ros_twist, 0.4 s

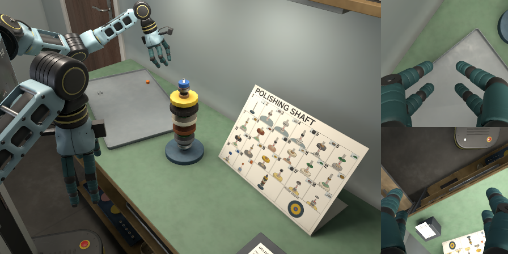R 339 -332 353, 0 0 -100, 0 100 0, 112, tips 19 -66 131, 19 66 131, -19 66 131, -19 -66 131. L 589 414 229, 31 -15 -94, -42 -91 0, 30, tips 19 23 131, 19 -23 131, -19 -24 131, -19 24 131. Base. Camera 453 -816 812, 16 78 -60, 98 -20 0

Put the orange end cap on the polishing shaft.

right_twist: {linear: {x: 0.000, y: 0.001, z: 0.000}, angular: {x: 0.00, y: 0.00, z: 0.00}}
right_gripper: {position: 0.112}
right_thumb: {thumb_x: 0.000, thumb_y: 0.000, thumb_z: 0.000}
right_index: {index_x: 0.000, index_y: 0.000, index_z: 0.000}
right_middle: {middle_x: 0.000, middle_y: 0.000, middle_z: 0.000}
right_ring: {ring_x: 0.000, ring_y: 0.000, ring_z: 0.000}
left_twist: {linear: {x: -0.075, y: 0.211, z: -0.088}, angular: {x: -0.03, y: -0.10, z: 0.67}}
left_gripper: {position: 0.030}
left_thumb: {thumb_x: 0.000, thumb_y: 0.000, thumb_z: 0.000}
left_index: {index_x: 0.000, index_y: 0.000, index_z: 0.000}
left_middle: {middle_x: 0.000, middle_y: 0.000, middle_z: 0.000}
left_ring: {ring_x: 0.000, ring_y: 0.000, ring_z: 0.000}
cmd_vel: {linear: {x: 0.000, y: 0.000}, angular: {z: 0.000}}
